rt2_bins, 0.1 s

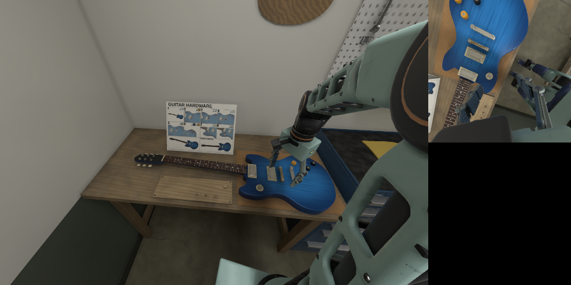R 405 -4 220, 0 0 -100, -70 -72 0, 90. Base. Head 15 42. Camera 1 157 688, 72 19 -67, 26 -97 0

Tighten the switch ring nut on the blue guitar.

1 128 128 128 128 128 128 88 128 128 128 128 128
